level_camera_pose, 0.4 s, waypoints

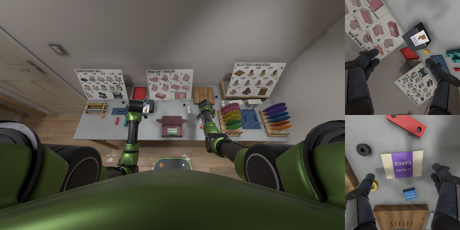R 304 966 437, -2 100 -1, -100 -2 -4, 123, tips 0 -71 145, 12 70 147, -12 70 146. L -224 746 430, 10 71 69, -64 58 -50, 100, tips 0 59 145, 12 -58 147, -12 -58 147. Base. Head 0 64. Camera 1012, 0 90 43, 100 0 0
R576741359498600499400498496123t500500500i500500500m500500500 L444686357510571569436558450100t500500500i500500500m500500500 B500500500 E500500

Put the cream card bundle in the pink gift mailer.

R576750359498600499400498496123 L444686358510572569436558450100
